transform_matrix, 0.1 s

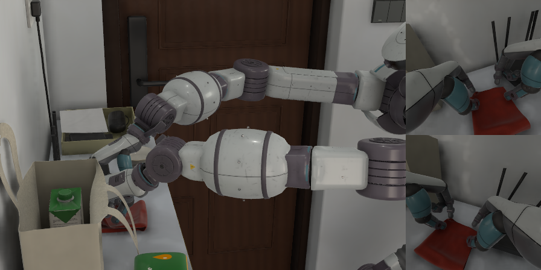R 1032 112 991, 10 38 -92, 99 0 11, 16, tips 21 32 153, 23 84 155, 9 54 93. L 1038 208 991, 10 -35 -93, -99 1 -11, 8, tips 22 -38 152, 23 -79 154, 9 -54 90. Camera 1044 1404 1679, -18 -91 -37, -98 19 1
right matrix: -0.044 0.994 0.099 1.032 0.926 0.004 0.377 0.112 0.374 0.108 -0.921 0.991; gripper: 0.016; thumb: 0.021 0.032 0.153; index: 0.023 0.084 0.155; middle: 0.009 0.054 0.093
left matrix: -0.044 -0.994 0.099 1.038 -0.935 0.006 -0.355 0.208 0.352 -0.108 -0.930 0.991; gripper: 0.008; thumb: 0.022 -0.038 0.152; index: 0.023 -0.079 0.154; middle: 0.009 -0.054 0.090

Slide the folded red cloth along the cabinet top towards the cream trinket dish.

right matrix: -0.044 0.994 0.100 1.034 0.926 0.004 0.377 0.112 0.374 0.109 -0.921 0.993; index: 0.023 0.084 0.154
left matrix: -0.044 -0.994 0.100 1.041 -0.935 0.006 -0.354 0.208 0.351 -0.109 -0.930 0.993; gripper: 0.015; thumb: 0.022 -0.033 0.153; index: 0.023 -0.083 0.154; middle: 0.009 -0.055 0.093
